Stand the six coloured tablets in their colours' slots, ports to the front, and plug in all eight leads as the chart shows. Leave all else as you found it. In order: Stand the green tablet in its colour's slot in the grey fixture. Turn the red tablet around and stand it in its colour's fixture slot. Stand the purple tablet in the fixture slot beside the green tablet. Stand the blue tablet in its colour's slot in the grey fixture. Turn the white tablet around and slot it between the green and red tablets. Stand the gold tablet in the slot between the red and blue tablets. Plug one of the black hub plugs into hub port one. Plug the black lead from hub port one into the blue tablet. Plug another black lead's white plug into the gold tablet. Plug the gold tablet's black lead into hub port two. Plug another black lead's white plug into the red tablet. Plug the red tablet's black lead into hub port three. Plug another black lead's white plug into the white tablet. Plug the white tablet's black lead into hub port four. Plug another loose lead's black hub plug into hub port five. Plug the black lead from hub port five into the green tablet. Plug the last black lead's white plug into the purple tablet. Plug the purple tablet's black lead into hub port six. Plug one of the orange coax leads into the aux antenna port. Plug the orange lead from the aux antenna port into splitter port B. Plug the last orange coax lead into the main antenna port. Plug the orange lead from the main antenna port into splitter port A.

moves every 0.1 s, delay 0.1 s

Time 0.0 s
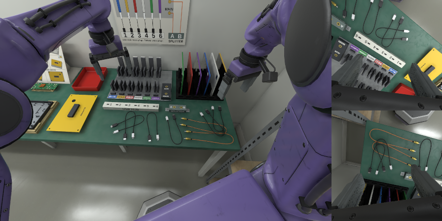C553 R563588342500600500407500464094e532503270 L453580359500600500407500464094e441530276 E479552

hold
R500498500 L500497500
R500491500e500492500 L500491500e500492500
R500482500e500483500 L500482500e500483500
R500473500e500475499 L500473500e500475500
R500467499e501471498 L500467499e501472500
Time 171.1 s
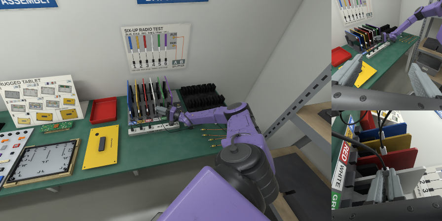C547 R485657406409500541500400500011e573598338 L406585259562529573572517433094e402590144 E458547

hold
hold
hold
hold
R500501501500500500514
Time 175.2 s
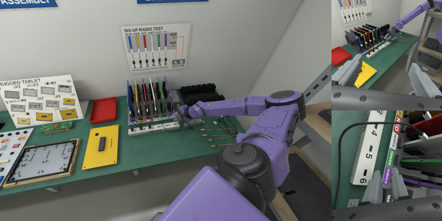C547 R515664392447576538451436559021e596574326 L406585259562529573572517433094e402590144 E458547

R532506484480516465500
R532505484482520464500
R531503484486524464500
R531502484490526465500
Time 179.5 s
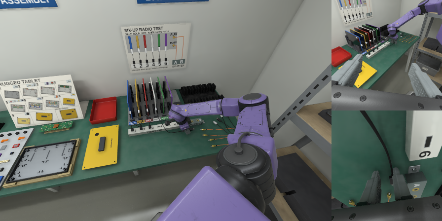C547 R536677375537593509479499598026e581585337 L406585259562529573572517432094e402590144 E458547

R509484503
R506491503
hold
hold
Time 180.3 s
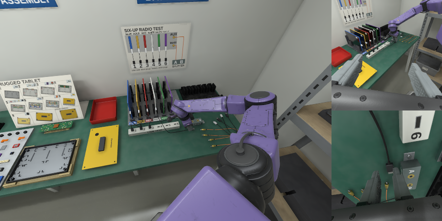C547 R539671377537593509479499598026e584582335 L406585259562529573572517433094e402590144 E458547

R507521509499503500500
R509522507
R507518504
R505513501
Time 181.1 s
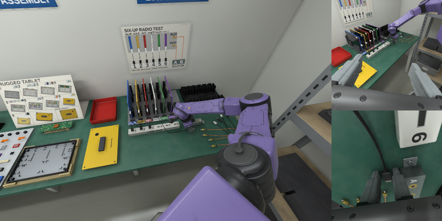C547 R542679379537593507481500598026e582584337 L406585259562529573572517433094e402590144 E458547

hold
hold
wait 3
R500494500
R500486501500501501500
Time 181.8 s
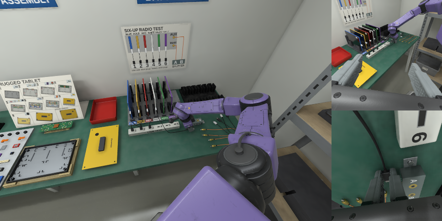C547 R542679379537593507481500598015e582584337 L406585259562529573572517433094e402590144 E458547

R496473500502504504500
R490464499505507508500
R480461498509512514500
R472463498513516519500
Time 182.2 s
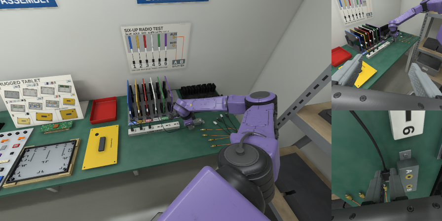C547 R541672379533594508486497599015e585581335 L406585259562529573572517432094e402590144 E458547

R467468498515520523500
R465473497517522525500
R463477497517523526500
R463481498518523527500
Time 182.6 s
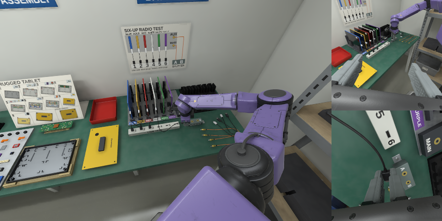C547 R531662379513597519509480597015e591576331 L406585259562529573572517432094e402590144 E458547

R463485498518522527500
R463489499518522527500
R463491500518522527500
R464491500518523527500
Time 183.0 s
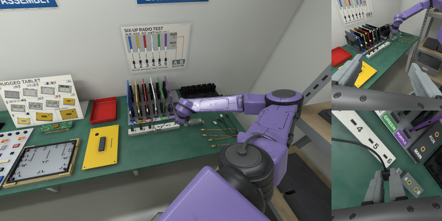C547 R520657378494593537539468587015e594574328 L406585259562529573572517432094e402590144 E458547

R464491500518522527500
R465491499518522527500
R465492499518522527500
R466494499518523528500
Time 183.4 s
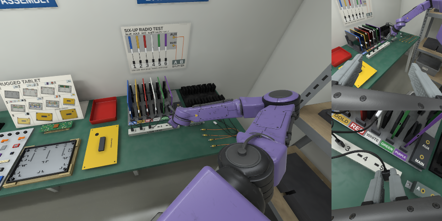C547 R509655379481580557566468568015e594575328 L406585259562529573572517433094e402590144 E458547

R467498499518523528500
R467503498518523528500e471531519
R468509498518522527500e464539519
R470514498518521526500e460545516
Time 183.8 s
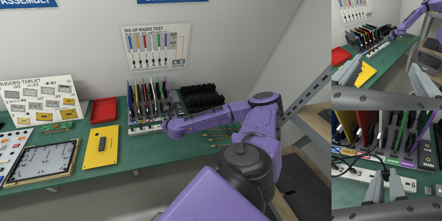C547 R499654378477561576587479544015e587581333 L406585259562529573572517433094e402590144 E458547

R474518500516519523500
R479521502513516520500
R485522504509511514500
R491522505
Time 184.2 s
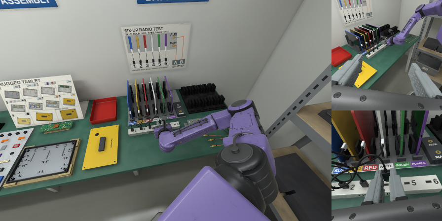C547 R491660379481542589597496523015e575594338 L406585259562529573572517433094e402590144 E458547

R496516504
R499509503501501501500
hold
R500501501
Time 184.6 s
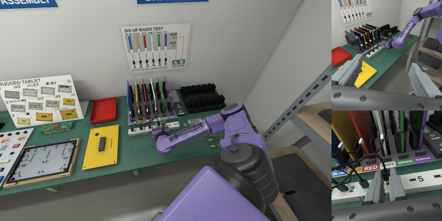C547 R489665380482538591598500519015e570599338 L406585259562529573572517433094e402590144 E458547

hold
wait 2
R500502500499500500500
R499503501
R499505502498501500500
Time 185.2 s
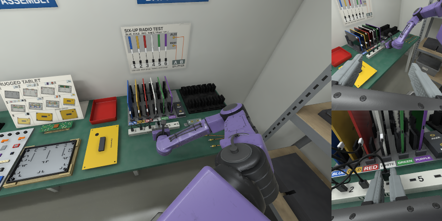C547 R489665380482539590598500519015e570599338 L406585259562529573572517433094e402590144 E458547

R499506502
R499506501
R500507500
R500507500
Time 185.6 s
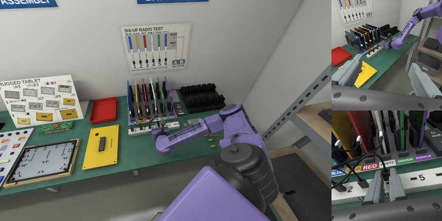C547 R489667381483540590598500518015e569600338 L406585259562529573572517433094e402590144 E458547

R500507500
R500507500
R500507500
R500508500
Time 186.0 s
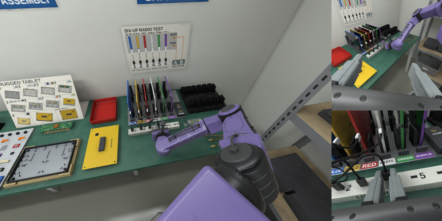C547 R489669381483539590598501518015e568601339 L406585259562529573572517433094e402590144 E458547

R499509500
R499510500
R499511501
R499511501
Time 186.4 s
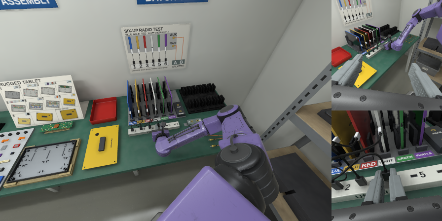C547 R489670381483539591598500518015e567602339 L406585259562529573572518433094e402591144 E458547

hold
hold
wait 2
R500504501
R500501501498499500515
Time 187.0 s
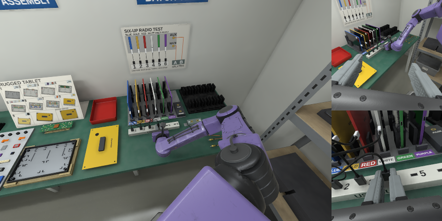C547 R489671381483538591598500518015e566602339 L406585259562529573572518433094e402591144 E458547

R500500501498499500511
hold
R499498500499500500500
R500498499
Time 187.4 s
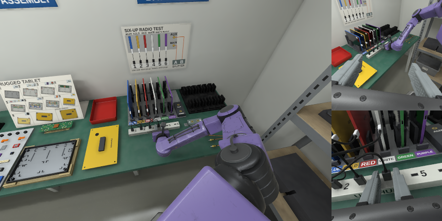C547 R489671381483540590598501518026e568602338 L406585259562529573572517432094e402590143 E458547

hold
hold
hold
hold
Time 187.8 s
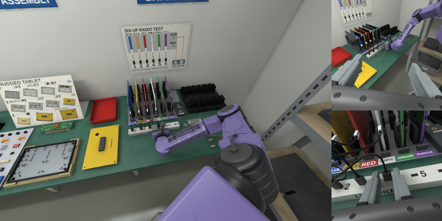C547 R489670381483540590598501518026e568601338 L406585259562529573572517433094e402590144 E458547

hold
hold
hold
R502496491
R505492481
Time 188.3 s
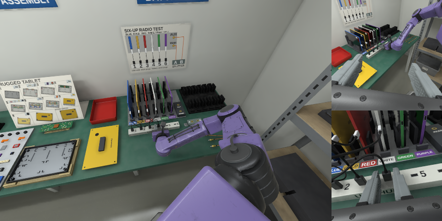C547 R489670381483540590598501518026e567601338 L406585259562529573572517433094e402590144 E458547

R508486468500499499500
R513482461501498497500e516494496
R526484462502492490500e528486493
R540489466503484483500
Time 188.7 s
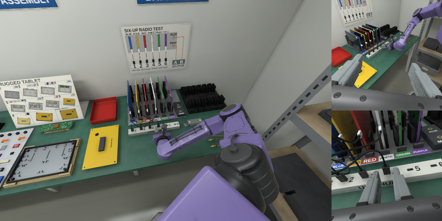C547 R491667373482540590598500519026e570600338 L406585259562529573572517432094e402590144 E458547

R554495473504477475500
R562499477505472469500
R567501482505470466500
R567501488506468465500
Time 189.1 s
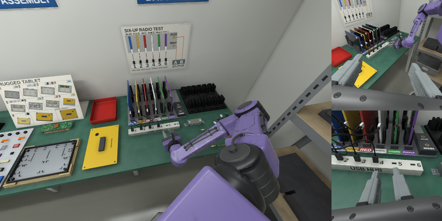C547 R507664363472542586587474541026e588587332 L406585259562529573572517432094e402590144 E458547

R566502495505468465500
R566503502505468464500
R565503507505468464500e527443465
R565502512505468464500e518448468
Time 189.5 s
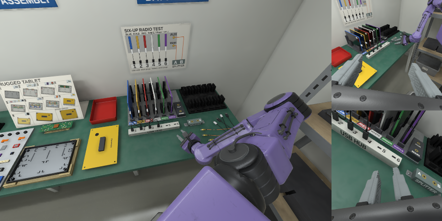C547 R525665361463549579559447561026e598573324 L406585259562529573572517432094e402590144 E458547

R564502515505468464500e511452473
R564502518505468464500
R564503518505468464500
R565502518505468464500
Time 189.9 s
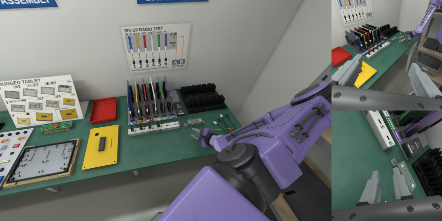C547 R544665365458560568512429569026e603558315 L406585259562529573572517433094e402590144 E458547

R566502517505468464500e500477487
R567502517505468464500e498481492
R568503520505468464500e495486499
R568503523505468464500
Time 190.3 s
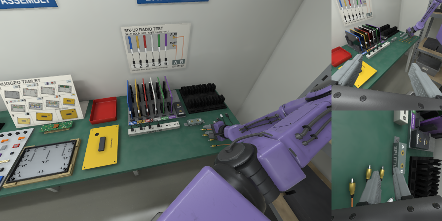C547 R566666371462573557456432558026e603549310 L406585259562529573572517433094e402590144 E458547

R567503529505469464500
R566501535505469464500
R564501543505469464500
R562500549505468464500
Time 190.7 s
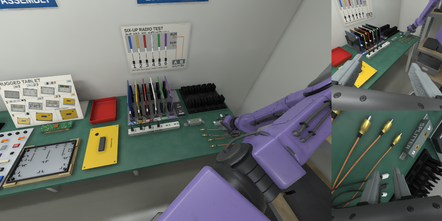C547 R584667379472581551421450537026e600547313 L406585259562529573572517433094e402590144 E458547

R558500552505470466500
R552499550505472469500
R543499543504477475500
R533500533503483480500
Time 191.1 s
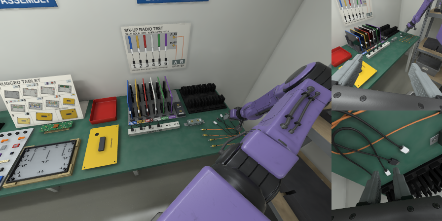C547 R603667393487586549402482505026e594550323 L406585259562529573572517433094e402590144 E458547

R520500520502490487500
R510500510
hold
hold
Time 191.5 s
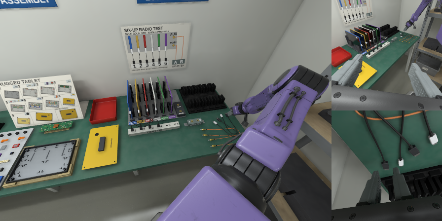C547 R611667402494587549401499490026e592554327 L406585259562529573572517433094e402590144 E458547

hold
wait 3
R499500501
hold
hold
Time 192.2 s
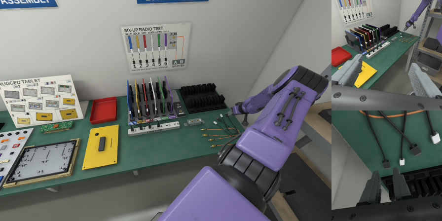C547 R612667402495587550401500489026e592554327 L406585259562529573572517433094e402590144 E458547

hold
hold
R500508503500499500500
R499515507
R499522511e498525510
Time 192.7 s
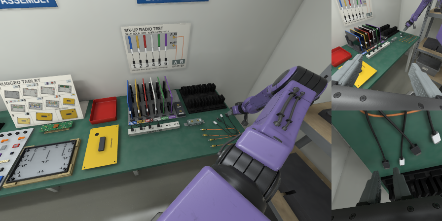C547 R611668403495587550401500489026e592556328 L406585259562529573572517433094e402590144 E458547

R499525513500499500500e499529508
R499525513e500530506
R499523511e501528503
R500517509e501522501
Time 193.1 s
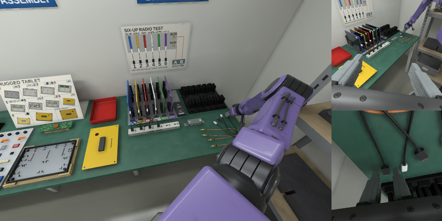C547 R611675406494587549401500488026e591563329 L406585259562529573572517433094e402590143 E458547

R500512506e500516502
Re502510499
R500503502
R500502502500500500473
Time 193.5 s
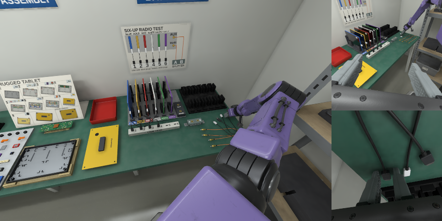C547 R611679409494587550401500488026e592569330 L406585259562529573572517433094e402590144 E458547

hold
R500502501
hold
hold
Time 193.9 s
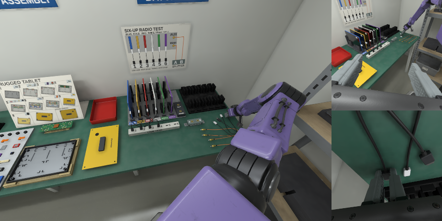C547 R611679409494587549401500488016e592569330 L406585259562529573572517433094e402590144 E458547

hold
R500494501
R500485501500500501500
R499470497499502502500
R498457491498504504500
R496445483497507507500
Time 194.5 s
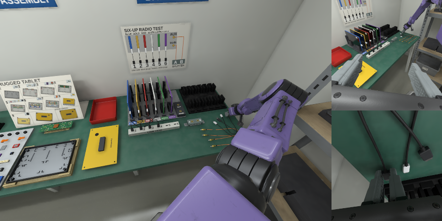C547 R611676409493587549401499488016e591566330 L406585259562530573572517432094e402590143 E458547

R495438477496511511500e482438495
R495435474497515515500
R496434474499518518500
R495436478503520523500
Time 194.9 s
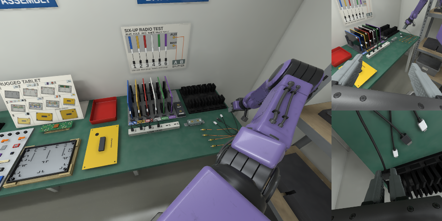C547 R609659403490587548401490498016e587548329 L406585259562529573572517432094e402590144 E458547

R495439482507521527500
R495445486511521531500
R496450490513521533500
R497456493515519534500
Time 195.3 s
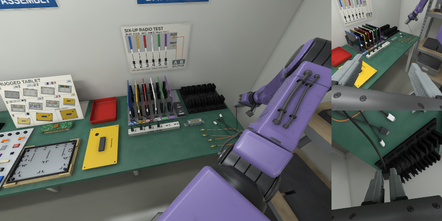C547 R608640397480581555408465518016e586534321 L406585259562529573572517432094e402590144 E458547

R497459496515518534500
R498461498516517534500
R498462499517516534500
R498463499517516534500
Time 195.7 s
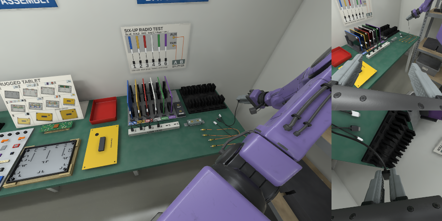C547 R607627395467561572431433526015e591530311 L406585259562529573572517432094e402590144 E458547

R499463499518515535500
R499463499518514535500
R500463499519514534500
R500462499519513534500
